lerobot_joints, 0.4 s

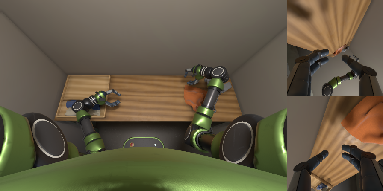R joints 26 6 101 50 -79 125, 550 -308 177, 18 24 -95, -80 -54 -28, 33, tips 0 -26 145, 12 25 146, -12 24 146. L joints 33 -14 96 89 -81 120, 418 175 140, 20 -82 -54, 79 -19 58, 32, tips 0 25 145, 12 -24 147, -12 -24 147. Torso joints 795. Base. Head 0 66. Camera 92 0 918, 41 0 -91, 0 -100 0
{"right_j1.pos": 25.6, "right_j2.pos": 5.5, "right_j3.pos": 101.4, "right_j4.pos": 50.3, "right_j5.pos": -79.4, "right_j6.pos": 124.8, "right_grip.pos": 26, "right_thumb_x.pos": 0.0, "right_thumb_y.pos": -25.6, "right_thumb_z.pos": 145.3, "right_index_x.pos": 11.5, "right_index_y.pos": 24.5, "right_index_z.pos": 146.4, "right_middle_x.pos": -11.5, "right_middle_y.pos": 24.2, "right_middle_z.pos": 146.4, "left_j1.pos": 32.6, "left_j2.pos": -13.8, "left_j3.pos": 95.9, "left_j4.pos": 89.0, "left_j5.pos": -81.0, "left_j6.pos": 120.0, "left_grip.pos": 25, "left_thumb_x.pos": 0.0, "left_thumb_y.pos": 25.3, "left_thumb_z.pos": 145.1, "left_index_x.pos": 11.5, "left_index_y.pos": -23.9, "left_index_z.pos": 146.7, "left_middle_x.pos": -11.5, "left_middle_y.pos": -23.8, "left_middle_z.pos": 146.8, "t1.pos": 795.1, "forward.pos": 0.0, "left.pos": 0.0, "turn_left.pos": 0.0, "pan.pos": 0.0, "tilt.pos": 65.9}

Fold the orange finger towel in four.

{"right_j1.pos": 24.3, "right_j2.pos": 10.8, "right_j3.pos": 84.4, "right_j4.pos": 36.9, "right_j5.pos": -72.9, "right_j6.pos": 119.9, "right_grip.pos": 26, "right_thumb_x.pos": 0.0, "right_thumb_y.pos": -25.3, "right_thumb_z.pos": 145.5, "right_index_x.pos": 11.5, "right_index_y.pos": 24.7, "right_index_z.pos": 146.4, "right_middle_x.pos": -11.5, "right_middle_y.pos": 24.0, "right_middle_z.pos": 146.5, "left_j1.pos": 32.6, "left_j2.pos": -13.8, "left_j3.pos": 95.9, "left_j4.pos": 89.0, "left_j5.pos": -81.1, "left_j6.pos": 120.0, "left_grip.pos": 26, "left_thumb_x.pos": 0.0, "left_thumb_y.pos": 26.1, "left_thumb_z.pos": 145.4, "left_index_x.pos": 11.5, "left_index_y.pos": -24.4, "left_index_z.pos": 146.7, "left_middle_x.pos": -11.5, "left_middle_y.pos": -24.4, "left_middle_z.pos": 146.9, "t1.pos": 795.1, "forward.pos": 0.0, "left.pos": -0.1, "turn_left.pos": 0.0, "pan.pos": 0.1, "tilt.pos": 65.8}
